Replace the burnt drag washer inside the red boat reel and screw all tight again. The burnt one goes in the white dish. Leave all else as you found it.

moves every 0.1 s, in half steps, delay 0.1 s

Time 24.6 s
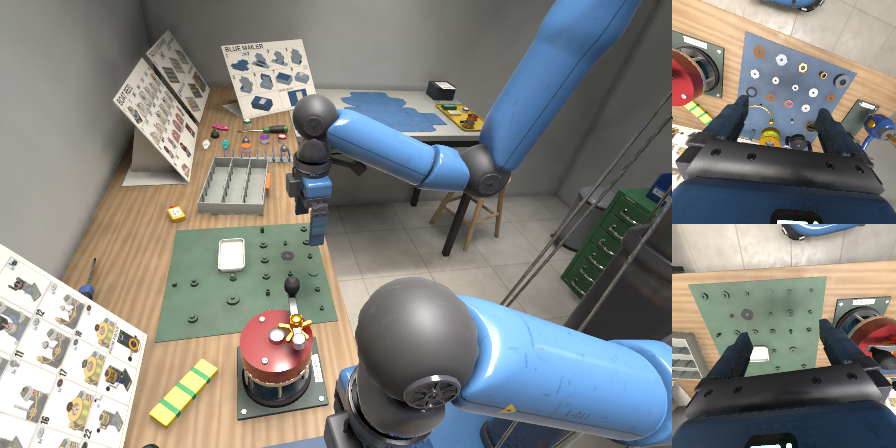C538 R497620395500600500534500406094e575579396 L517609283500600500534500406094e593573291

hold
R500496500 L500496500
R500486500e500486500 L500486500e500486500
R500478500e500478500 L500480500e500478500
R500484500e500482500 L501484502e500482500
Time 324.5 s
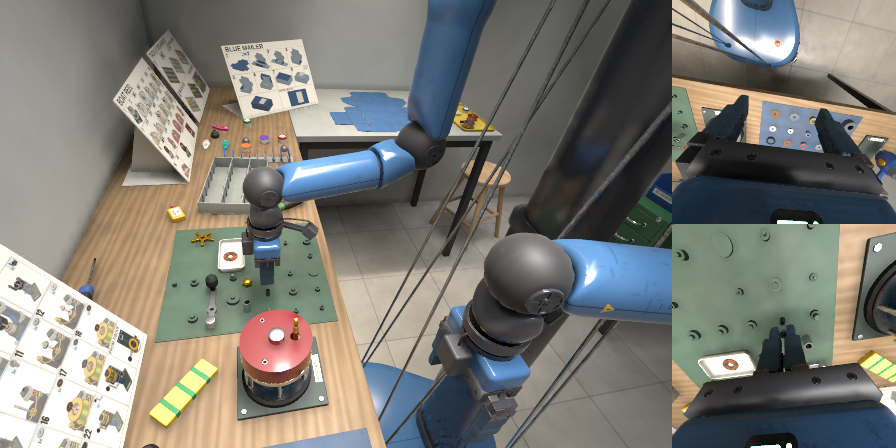C538 R476649386500600500522500402010e550578416 L551618309500600500521500402094e631556312

R503456459500484500500
R504462448500480500500
R508464433500474500500
R512462419499468498500
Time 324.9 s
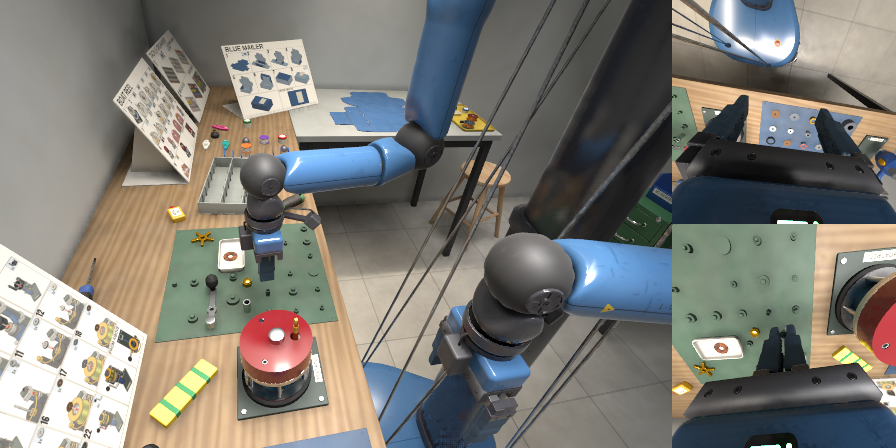C538 R477638377499600500533500405010e548578415 L551618309500600500521500402094e631556312

R513460413499466498500
R511460412499466498500
R512460409500466500500
R513458410500466500500
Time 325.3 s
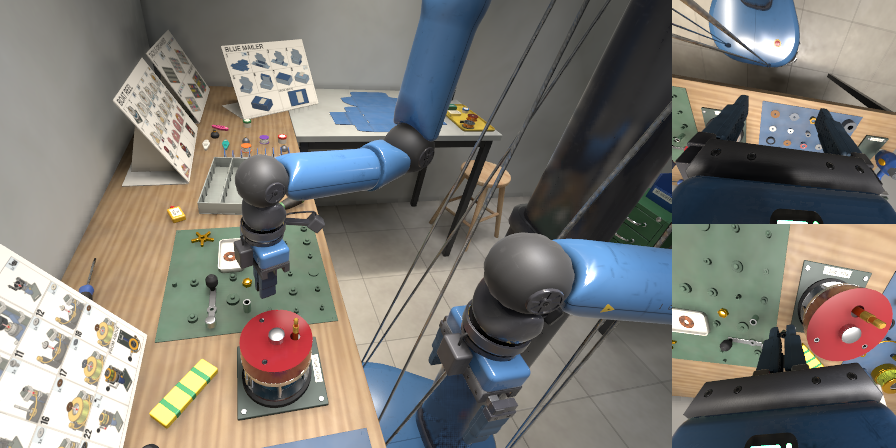C538 R480630359500600500555500417010e542578410 L551618309500600500521500402094e631556312

R511458412499464498500
R511462412499464498500
R511474414500468500500
R511490424500472500500
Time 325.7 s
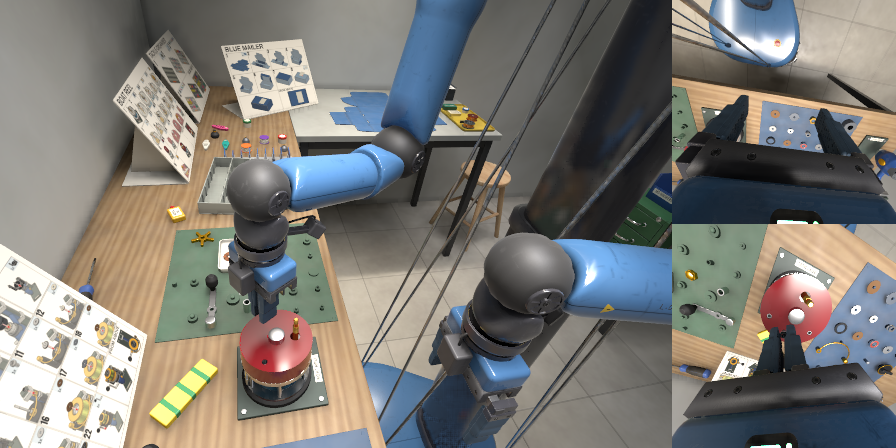C538 R483620336500600500578501437010e533574396 L551618309500600500521500402094e631556312

R507510454499482498500
R502524483497492500500
R500520500
hold
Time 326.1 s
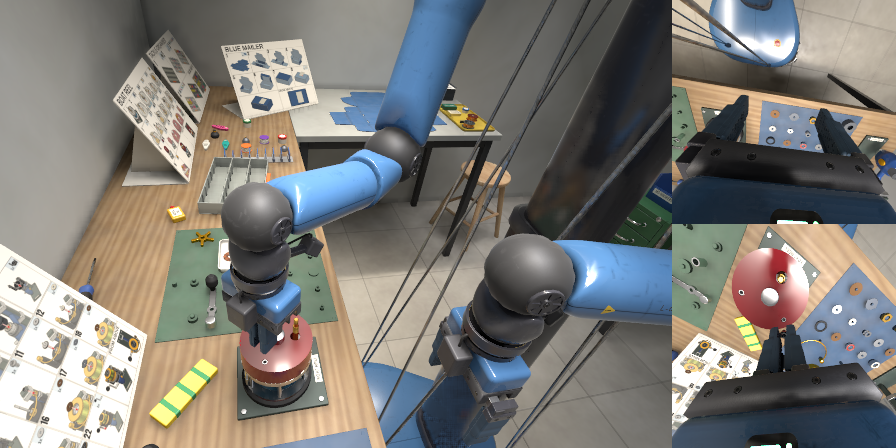C538 R485623328500600500584500446010e532573392 L551618309500600500521500402094e631556312

hold
hold
R500514497
R500530497
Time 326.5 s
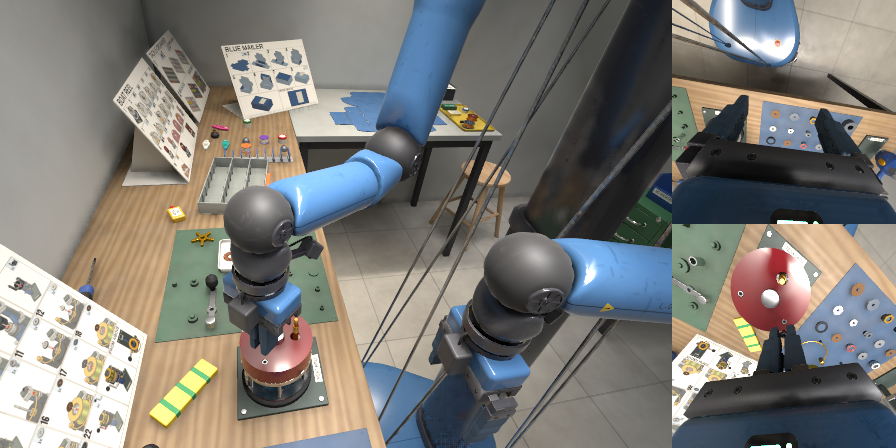C538 R485623328500600499584500446010e532573392 L551618309500600500521500402094e631556312

R500536500
R500534500
R500524500500500500500
R500512500
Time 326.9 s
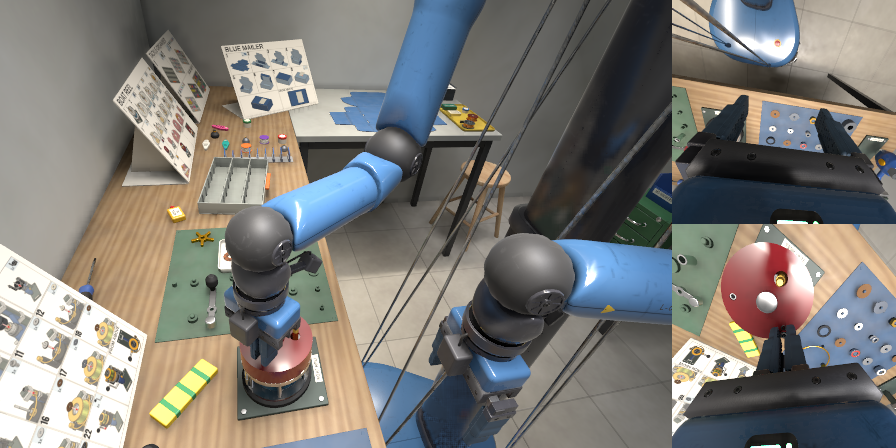C538 R485631328500600500584500446010e532573392 L551618309500600500521500402094e631556312

R500508500
R500508500
hold
hold
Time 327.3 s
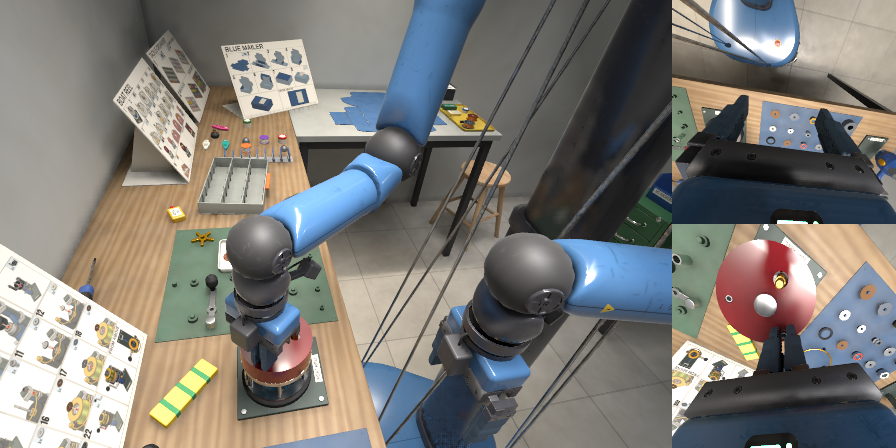C538 R485633328500600500584500446010e532573392 L551618309500600500521500402094e631556312

R500500500500516500500
R500500500500536500500
R500500500500564500500
R500500500500590500500
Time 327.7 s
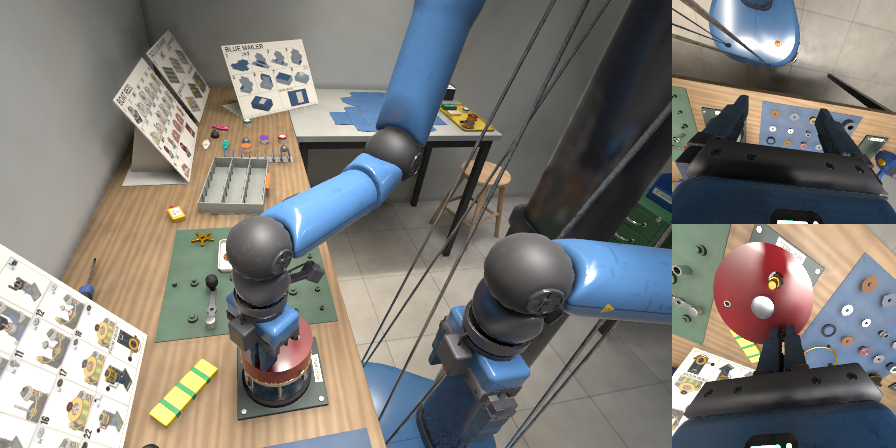C538 R484633328500600500572500431010e532573392 L551618309500600500521500402094e631556312

R500500500500600500500
R502500499500602500500
R502500499500602500500
R502500499500604500500
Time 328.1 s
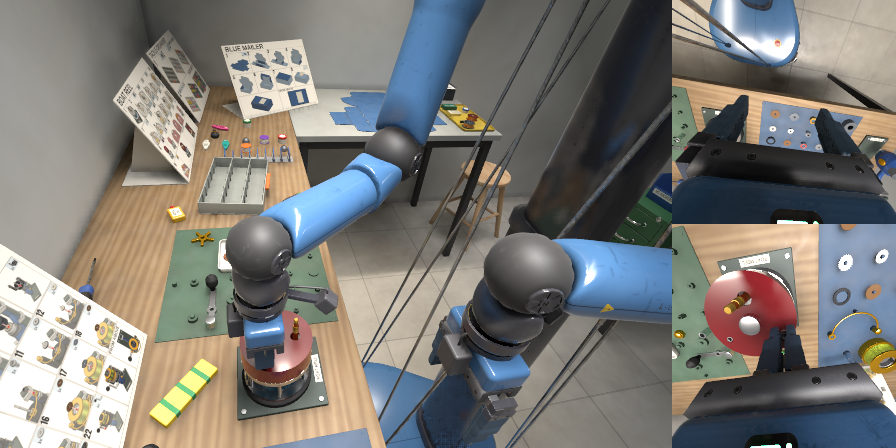C538 R484633328500600500505500400010e532573392 L551618309500600500521500402094e631556312

R502500499500604500500
R502500499498602501500
R500500497498602501500
R500500497498602501500
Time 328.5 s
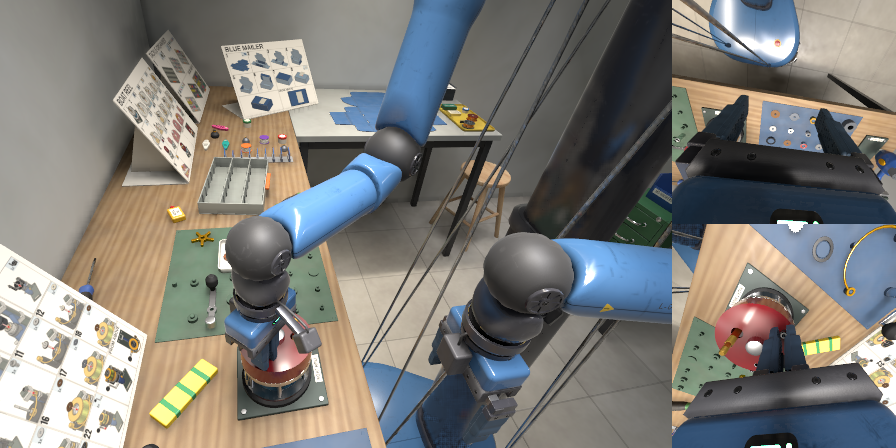C538 R484633328500600501440500420010e532573392 L551618309500600500521500402094e631556312

R500500497498602501500
R500500497498604501500
R500500497498604501500
R499500496498598501500
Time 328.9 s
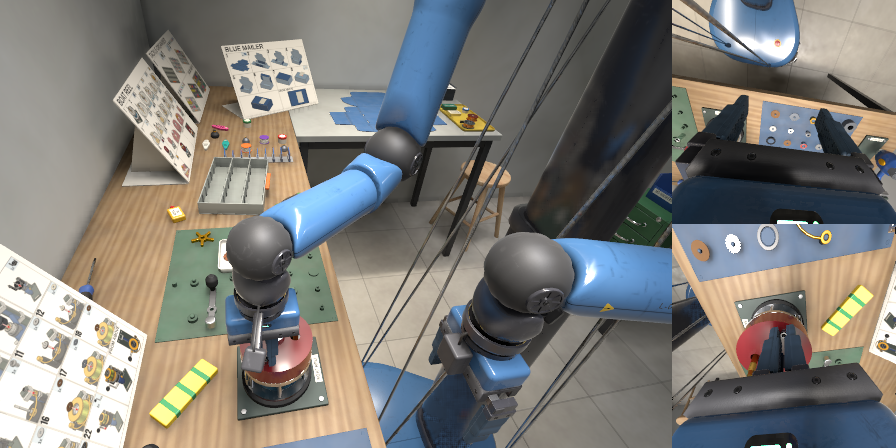C538 R485633328500600501401500486010e532573392 L551618309500600500521500402094e631556312

R499500496498574501500
R499500496498548501500
R499500496498522501500
R499500496498506501500
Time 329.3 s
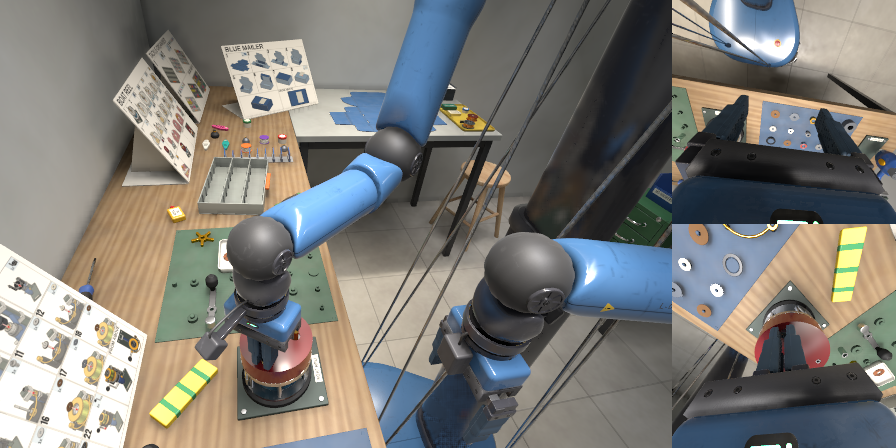C538 R485633328500600501410500544010e532573392 L551618309500600500521500402094e631556312

hold
hold
R498500497499498498514
R498500497499498498506
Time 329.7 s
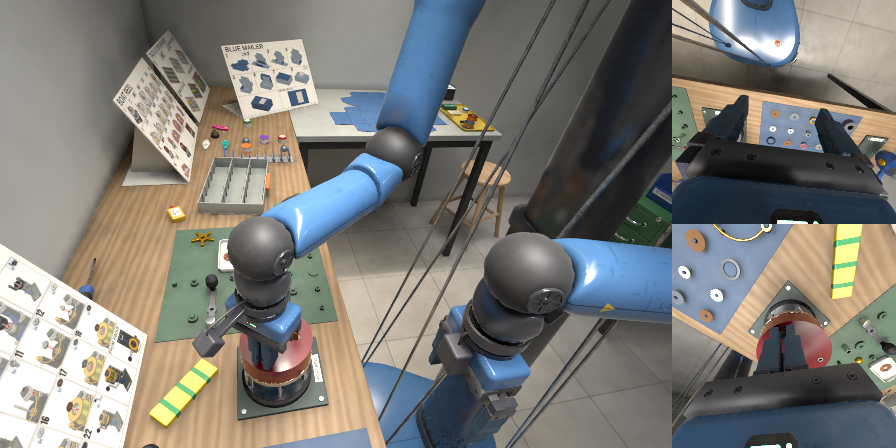C538 R485633328500600501411499545010e532573392 L551618309500600500521500402094e631556312

hold
hold
R500500500498492501500
R501500502498478501500
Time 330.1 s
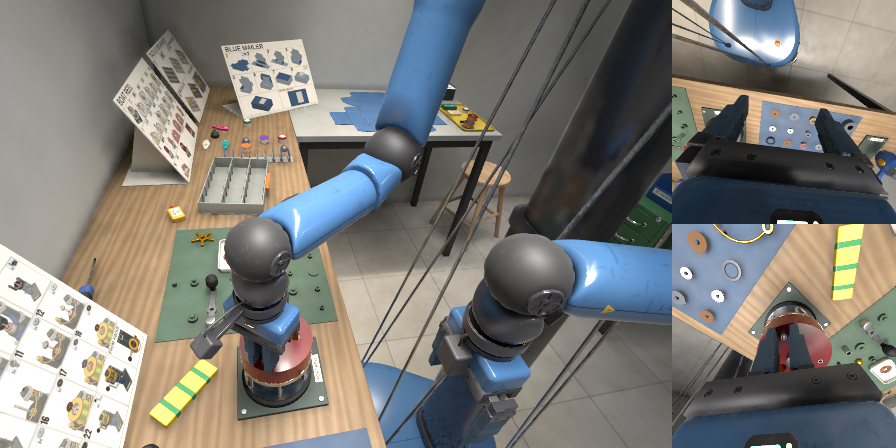C538 R484633328500600500409500542016e532573392 L551618309500600500521500402094e631556312

R501500502500450500500
R500500500500420500500
R500500500500400500500
R500500500500396500500
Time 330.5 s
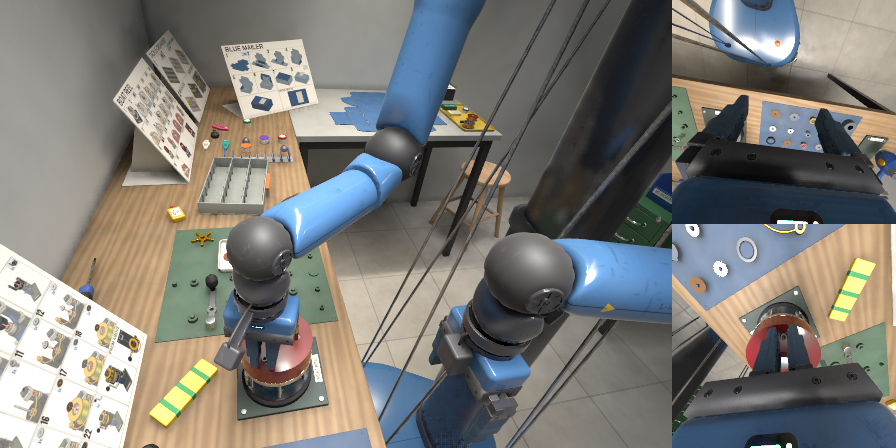C538 R485633328500600500400500499016e532573392 L551618309500600500521500402094e631556312

R500498500502394499500
R500498500500394500500
R500500500500394500500
R500500500500394500500
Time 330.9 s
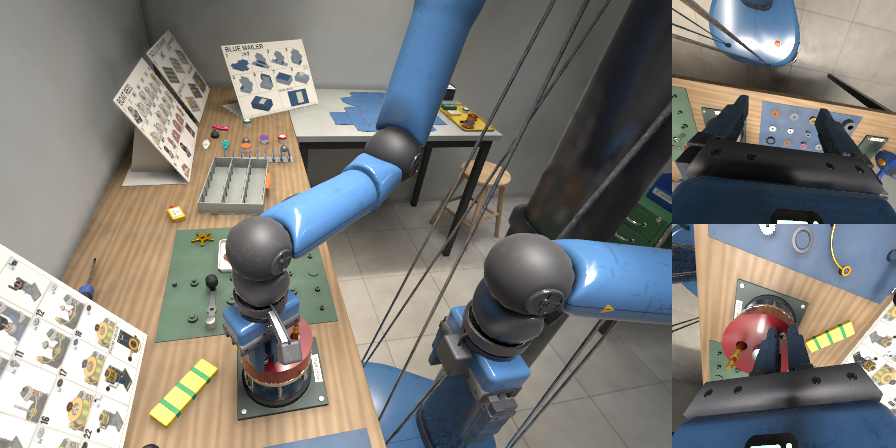C538 R485633328500600500440500420016e532573392 L551618309500600500521500402094e631556312

R500500500500394500500
R500500500500394500500
R500500500500394500500
R500498500500394500500
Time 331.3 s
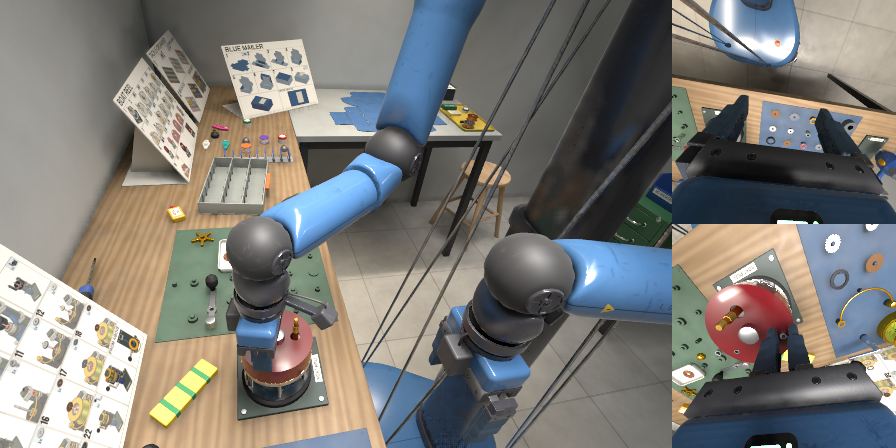C538 R485633328500600500506500400016e532573392 L551618309500600500521500402094e631556312

R500498500500394500500
R500500500500394500500
R500500500501396502500
R500500500501396502500
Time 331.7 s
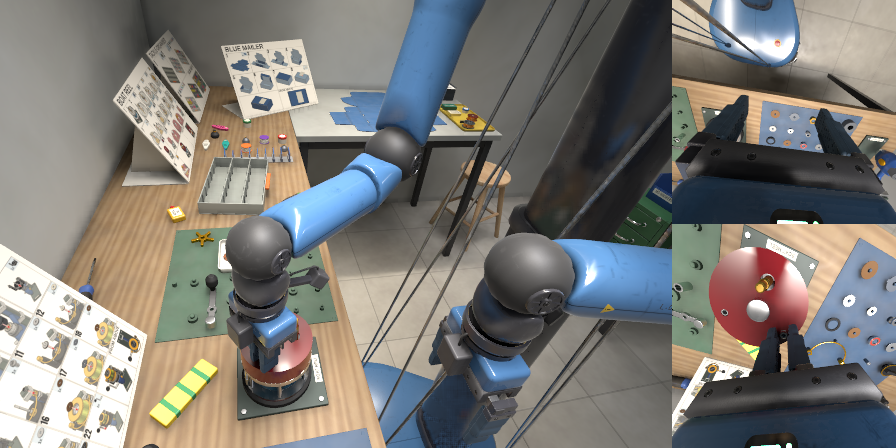C538 R484633328500600500576500435016e532573392 L551618309500600500521500402094e631556312

R500500500502394499500
R500500500502394499500
R500500500500394500500
R501500502500394500500
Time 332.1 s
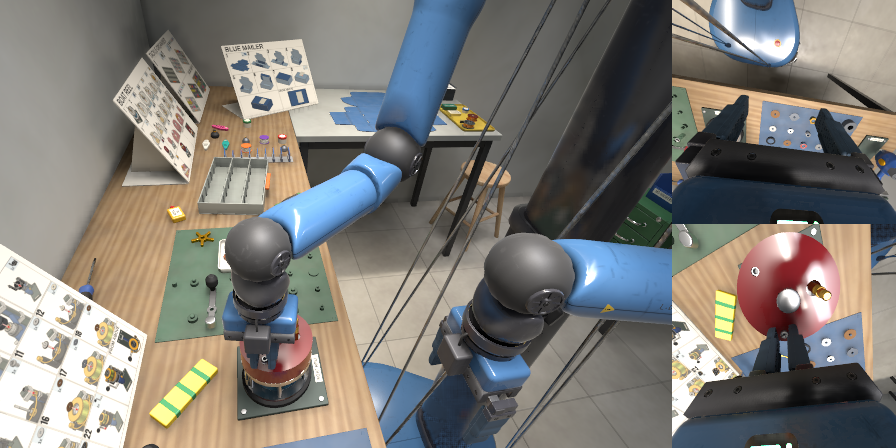C538 R484633328500600500599500510016e532573392 L551618309500600500521500402094e631556312

R501498502500394500500
R500498500500394500500
R500500500500394500500
R500500500500394500500
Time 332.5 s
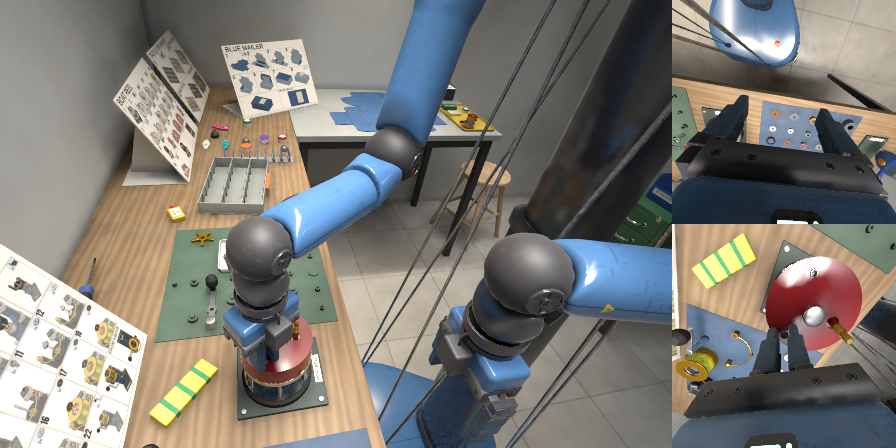C538 R485633328500600500553500585016e532573392 L551618309500600500521500402094e631556312

R500500500500394500500
R500500500500396500500
R500500500500394500500
R500500500500394500500
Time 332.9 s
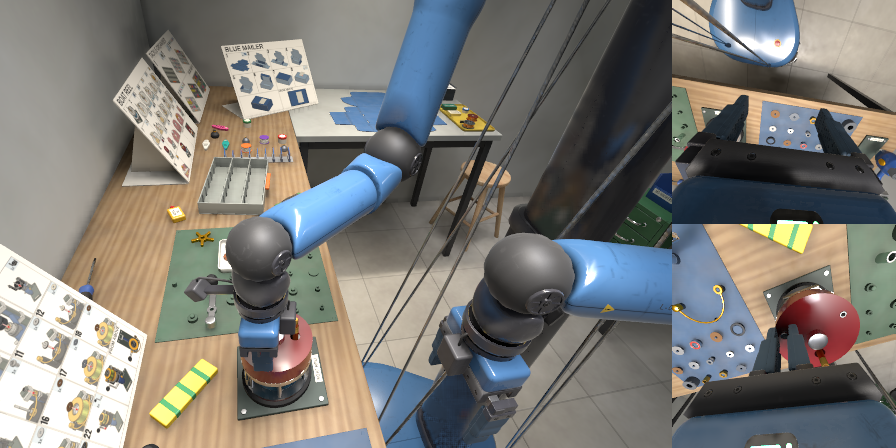C538 R485633328500600500486500599016e532573392 L551618309500600500521500402094e631556312

R500500500500410500500
R500498500500438500500
R500498500500466500500
R500500500500486500500
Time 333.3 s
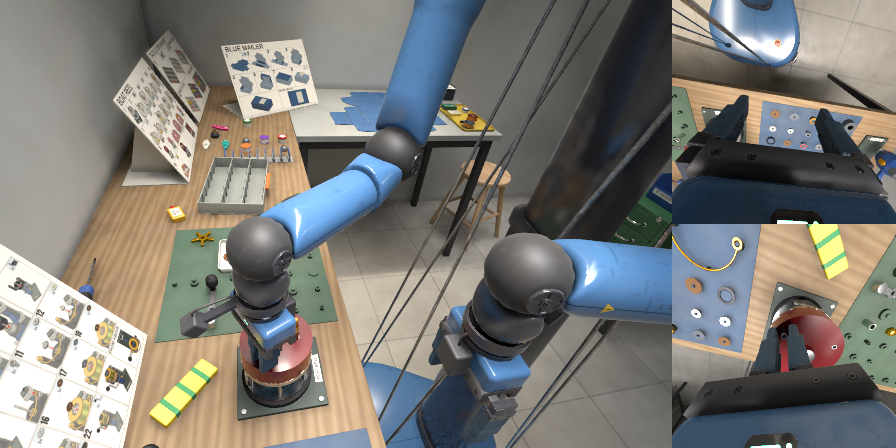C538 R485633328500600500432500573016e532573392 L551618309500600500521500402094e631556312

hold
hold
R500498500500502500484
hold
R500500500500500500500
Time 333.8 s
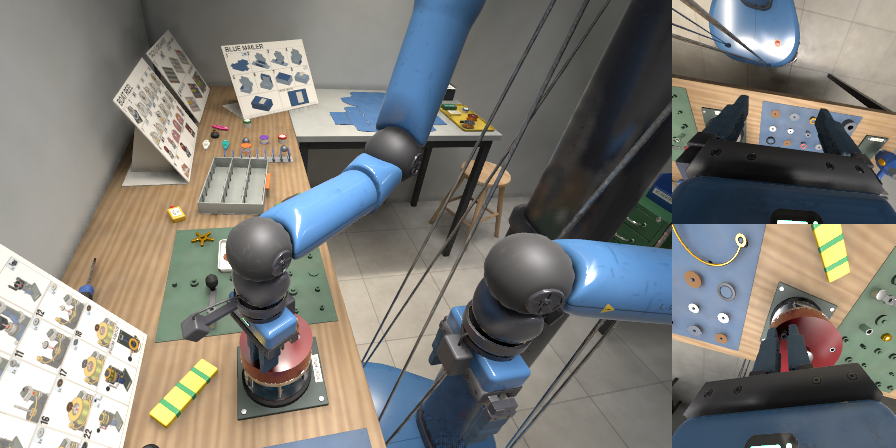C538 R485633328500600500431500572016e532573392 L551618309500600500521500402094e631556312

hold
hold
hold
R500500500500508500500
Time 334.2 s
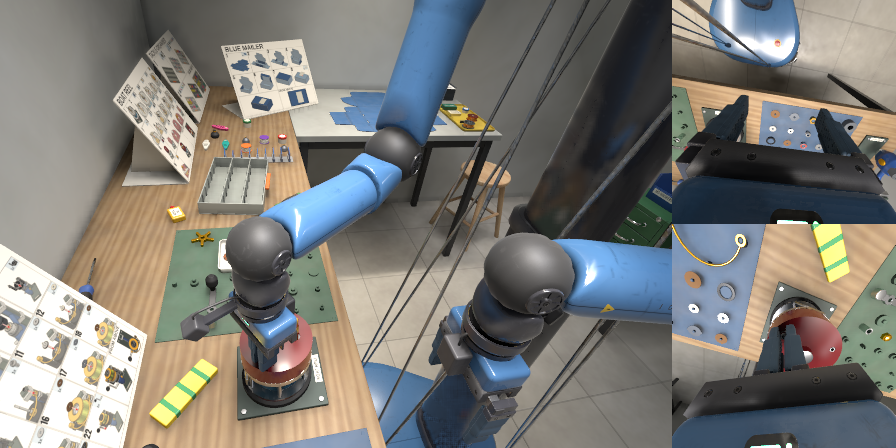C538 R484633328500600500431500572010e532573392 L551618309500600500521500402094e631556312

R500500500500524500500
R500500500500548500500
R500500500500580500500
R502500499498600501500
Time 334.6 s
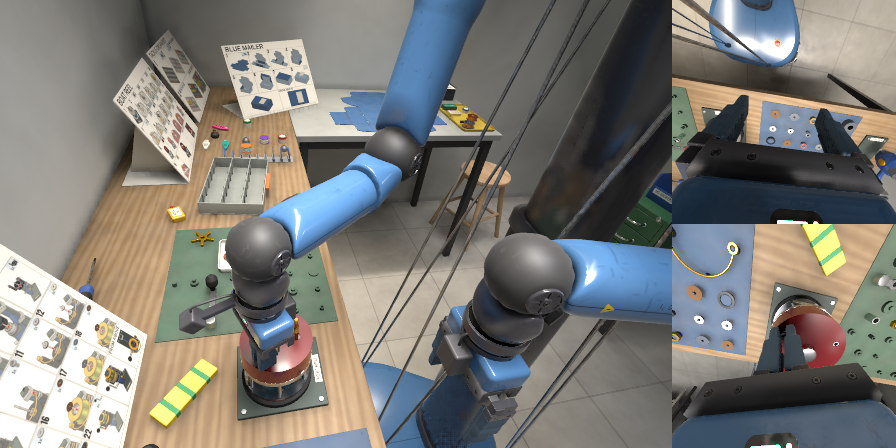C538 R484633328500600500447500585010e532573392 L551618309500600500521500402094e631556312

R502500499498604501500
R502500499500604500500
R502500499500606500500
R502500499500606500500
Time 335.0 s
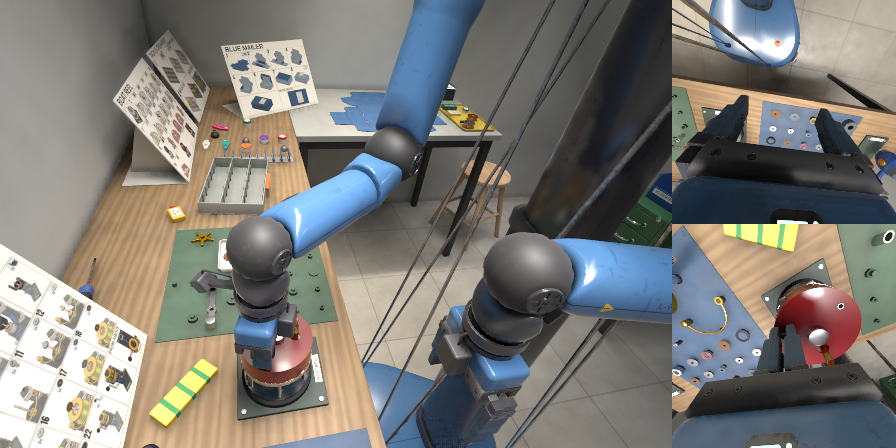C538 R484633328500600500521500598010e532573392 L551618309500600500521500402094e631556312

R500500497500606500500
R500500497500606500500
R500500497498606501500
R500500497498606501500
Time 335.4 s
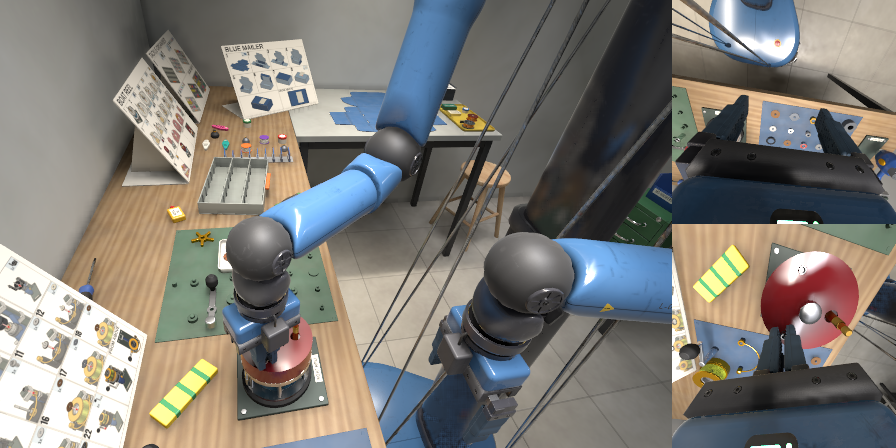C538 R484633328500600501585500552010e532573392 L551618309500600500521500402094e631556312

R500500497498606501500
R499500496498606501500
R499500496498604501500
R499500496498606501500
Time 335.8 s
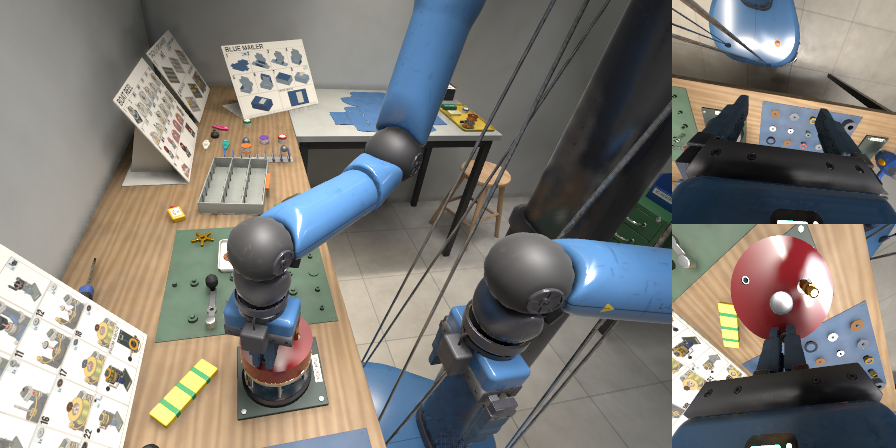C538 R485633328500600501597500474010e532573392 L551618309500600500521500402094e631556312

R499500496498606501500
R498500497498606501500
R498500497498606501500
R498500497498606501500
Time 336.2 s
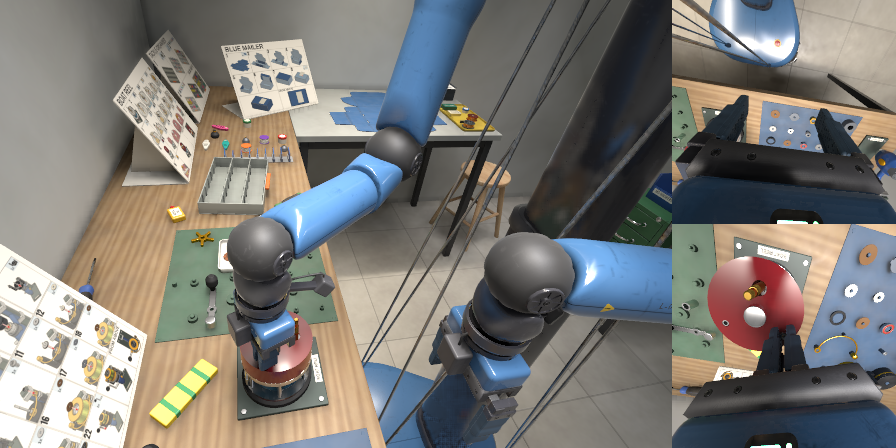C538 R485633328500600501548501412010e532573392 L551618309500600500521500402094e631556312

R498500497498606501500
R498500497498606501500
R498500497498606501500
R497500500498606501500
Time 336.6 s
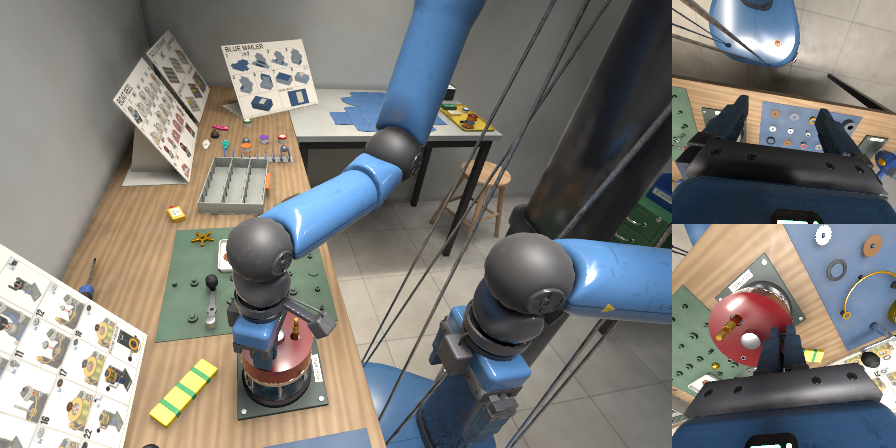C538 R485634328500600500460501408010e532573392 L551618309500600500521500402094e631556312

R497500500498606501500
R497500500500606500500
R497500500501604502500
R497500500501606502500
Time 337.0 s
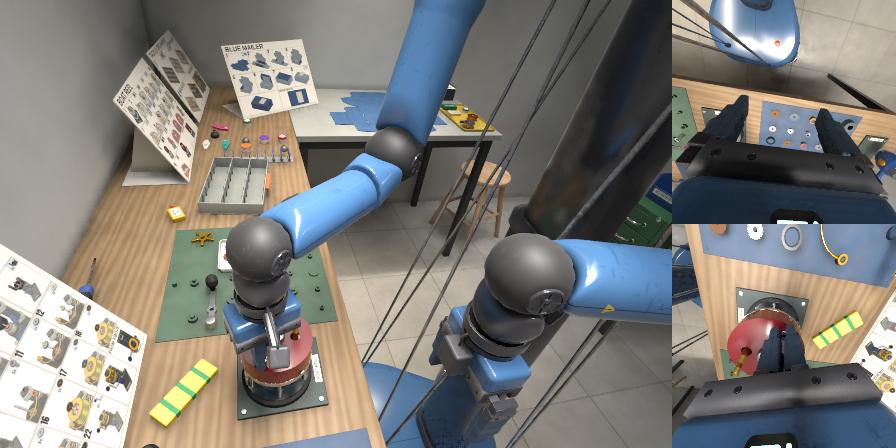C538 R485634328501600500406501465010e532573392 L551618309500600500521500402094e631556312

R500500500498606501500
R500500500498590501500
R500500500500562500500
R500500500500534500500
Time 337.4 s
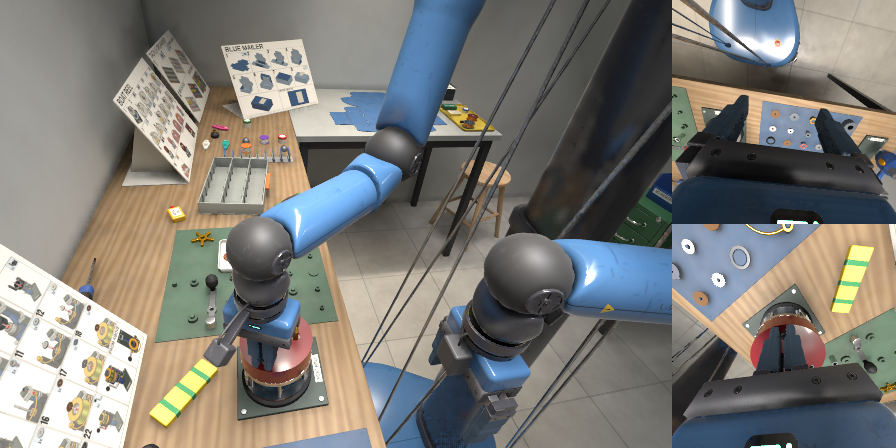C538 R485634328500600500404500530010e532573392 L551618309500600500521500402094e631556312

R500500500500514500500
hold
hold
R500500500501500502514
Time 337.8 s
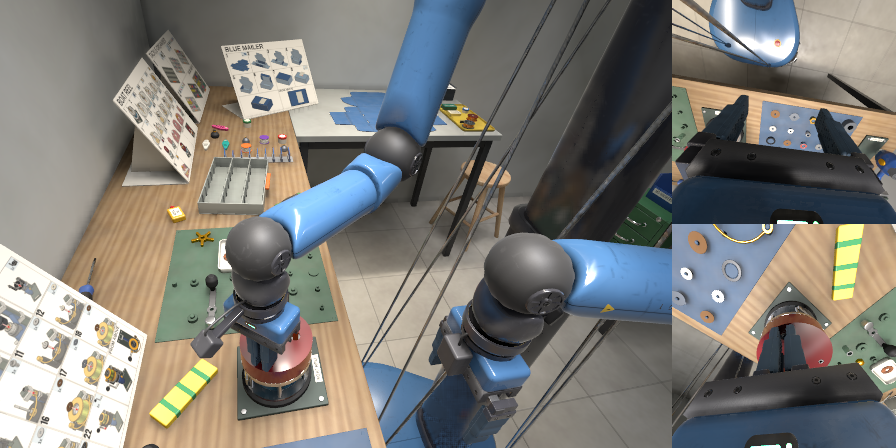C538 R485634328500600500411500545010e532573392 L551618309500600500521500402094e631556312

R500500500500500500507
hold
hold
R500500500500496500500
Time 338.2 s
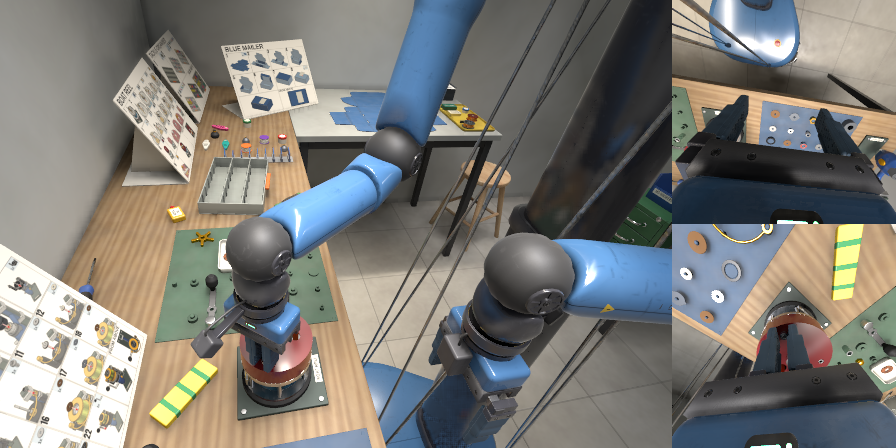C538 R485634328500600500411500545017e532573392 L551618309500600500521500402094e631556312

R500500500500484500500
R500500500500466500500
R500498500500436500500
R500498500500408500500
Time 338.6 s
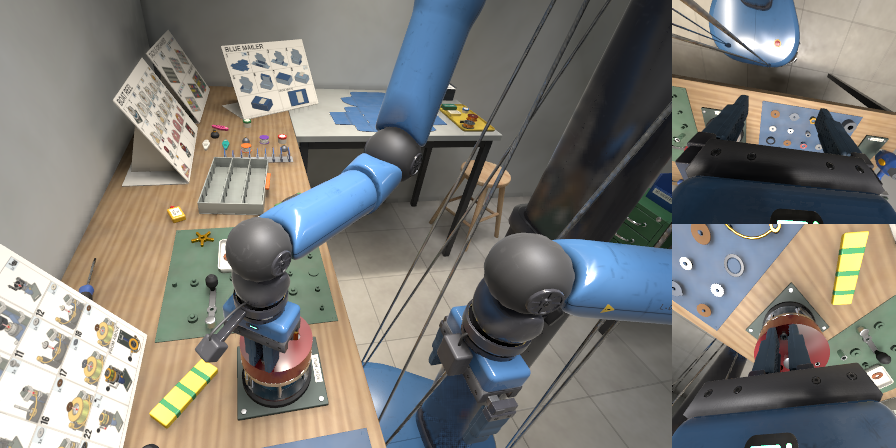C538 R485634328500600500405500532017e532573392 L551618309500600500521500402094e631556312

R500500500500396500500
R500500500500394500500
R500500500500394500500
R500500500500394500500
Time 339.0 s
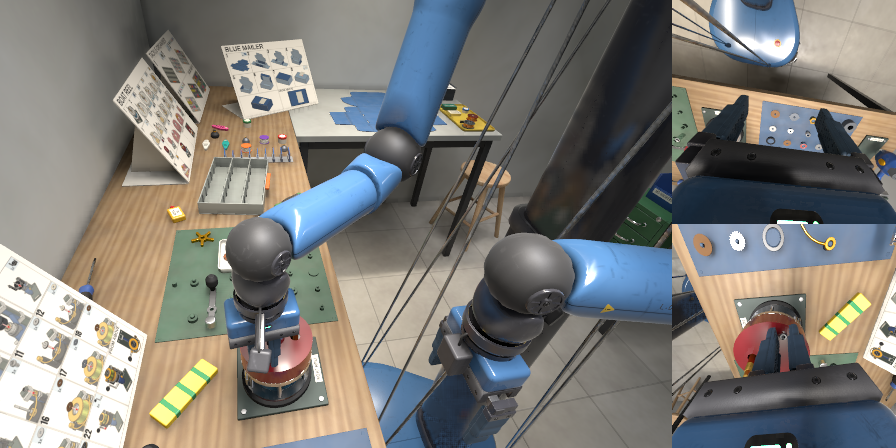C538 R484634328500600500409500459017e532573392 L551618309500600500521500402094e631556312

R501500502500394500500
R501500502500394500500
R500500500500394500500
R500498500500394500500
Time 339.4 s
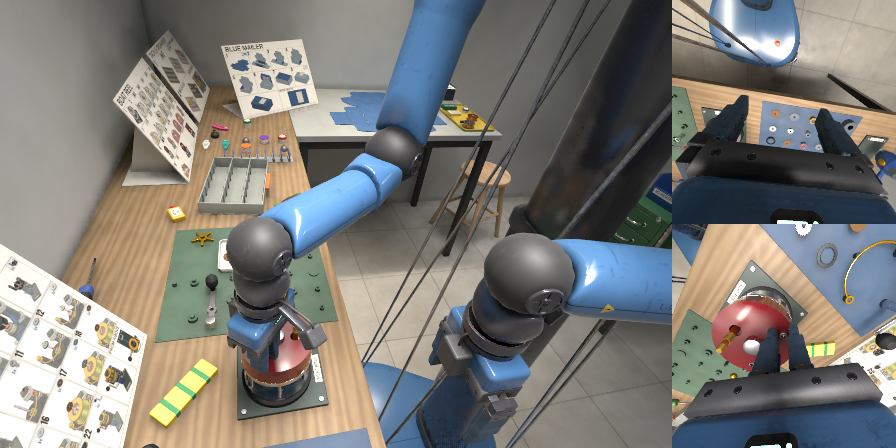C538 R485634328500600500476500403017e532573393 L551618309500600500521500402094e631556312

R500498500500394500500
R500500500500394500500
R500500500501396502500
R500500500501394502500
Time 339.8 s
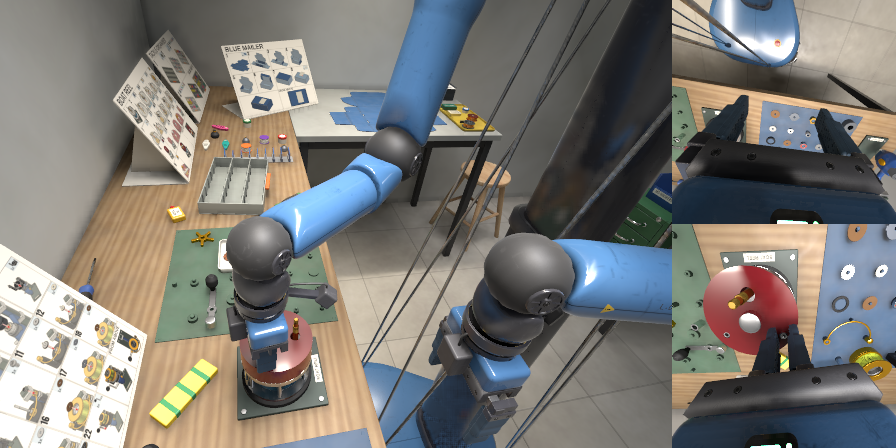C538 R485634328500600500545500411017e532573393 L551618309500600500521500402094e631556312

R500500500502394499500
R500500500502394499500
R500498500500394500500
R500500500500394500500
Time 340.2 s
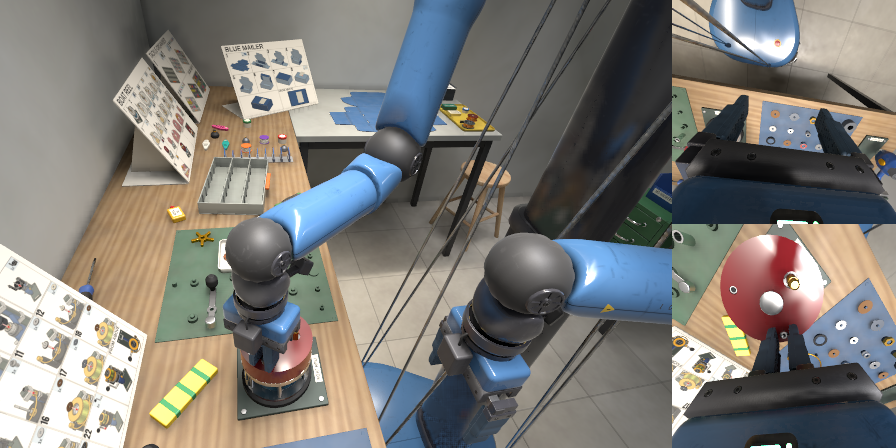C538 R485634328500600500596500470017e532573392 L551618309500600500521500402094e631556312

R500500500500394500500
R500500500500394500500
R500500500500394500500
R500500500500394500500
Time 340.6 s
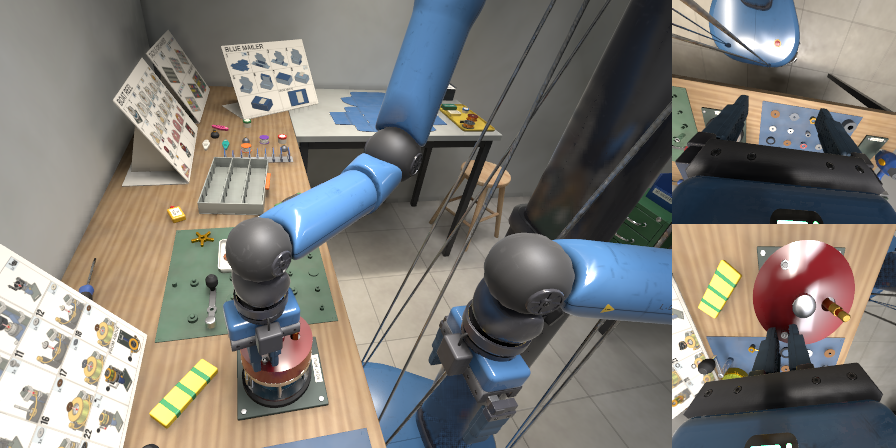C538 R485634328500600500582500557017e532573392 L551618309500600500521500402094e631556312

R500498500500396500500
R500498500500396500500
R500500500500394500500
R500500500500394500500
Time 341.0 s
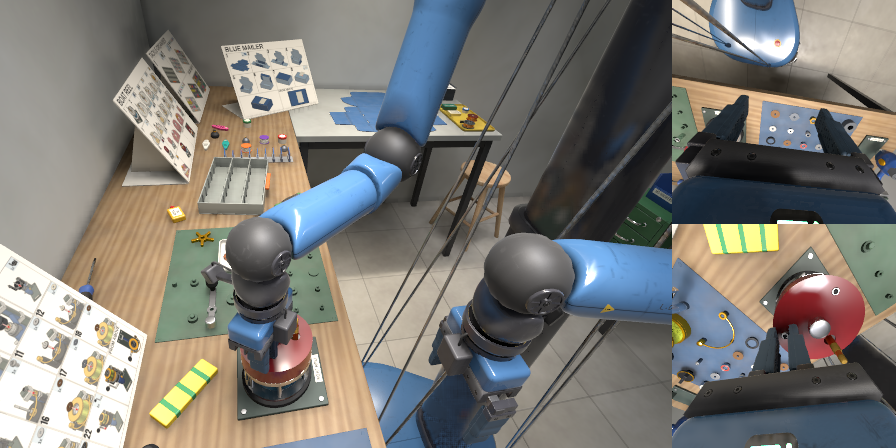C538 R484634328500600500516500599017e532573392 L551618309500600500521500402094e631556312

R500500500500394500500
R500500500500398500500
R500500500500424500500
R500498500500452500500
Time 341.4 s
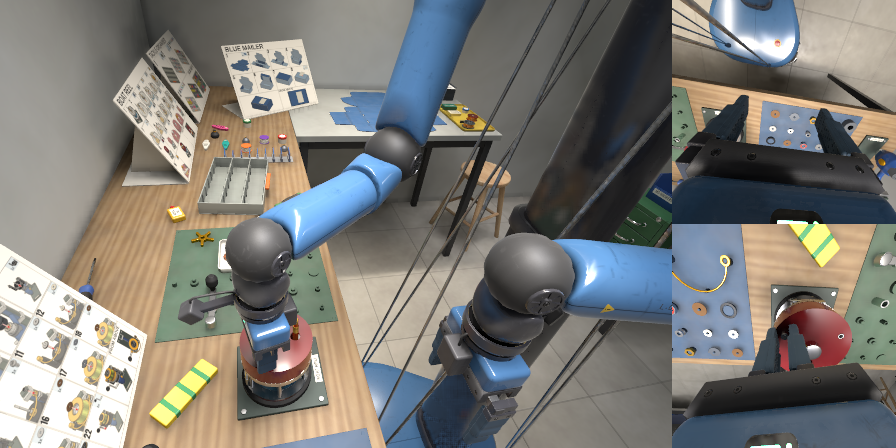C538 R484634328500600500449500586017e532573392 L551618309500600500521500402094e631556312

R501498502500478500500
R501500502500494500500
hold
R500500500500500500484
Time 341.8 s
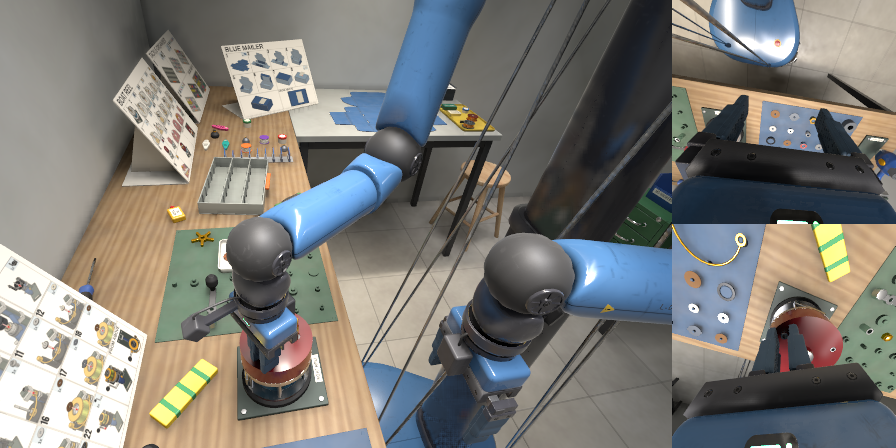C538 R485634328500600500431500572017e532573392 L551618309500600500521500402094e631556312

hold
hold
hold
hold
hold
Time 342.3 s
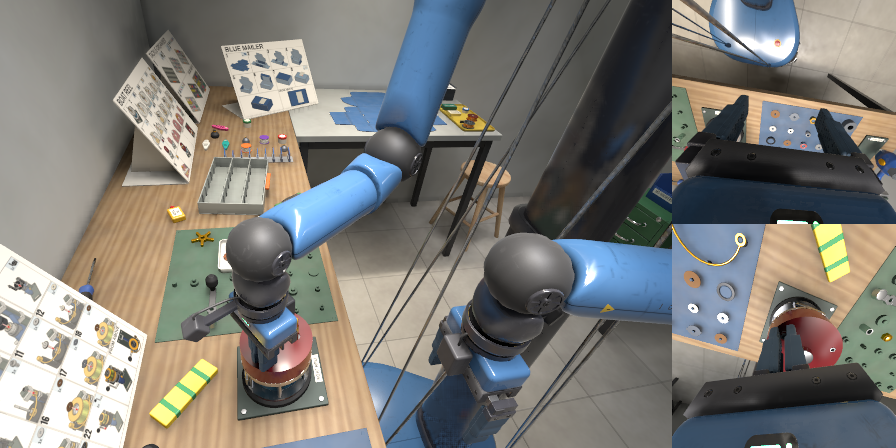C538 R485634328500600500431500572010e532573392 L551618309500600500521500402094e631556312

R500500500500502500500
R500500500500516500500
R500500500500534500500
R500500500500564500500
R500500500500592500500
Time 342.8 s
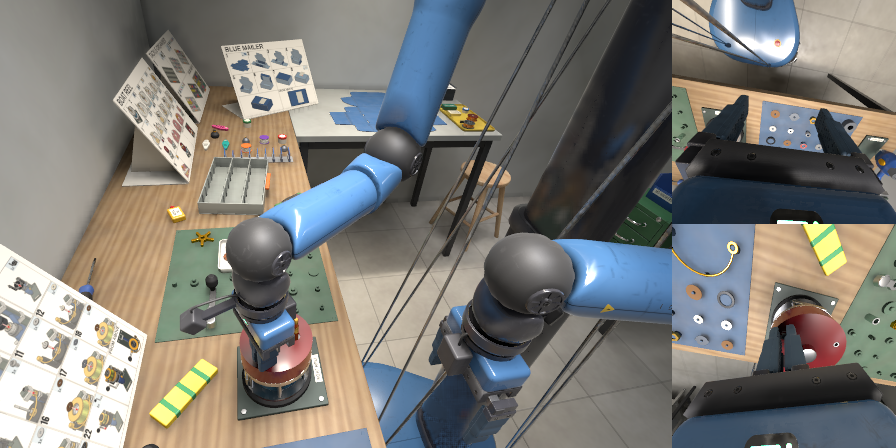C538 R485634328500600500446500584010e532573392 L551618309500600500521500402094e631556312

R502500499500604500500
R502500499500606500500
R500500497498606501500
R500500497498606501500
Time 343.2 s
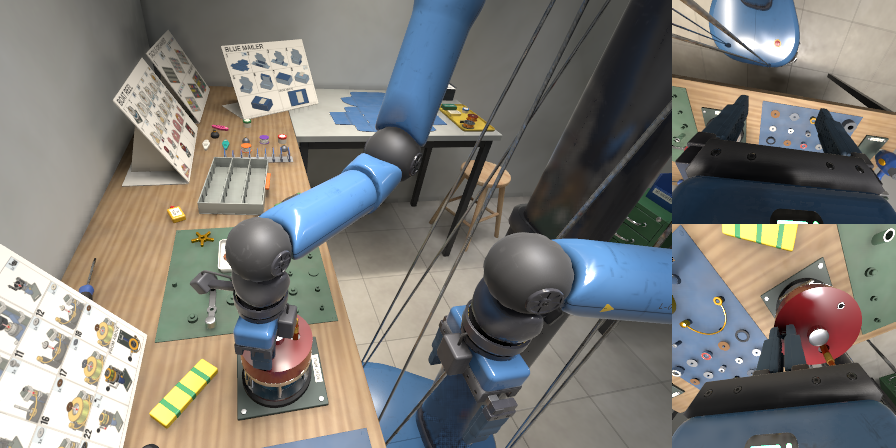C538 R484634328500600500521500598010e532573392 L551618309500600500521500402094e631556312

R500500497500606500500
R500500497500606500500
R500500497498606501500
R500500497498606501500
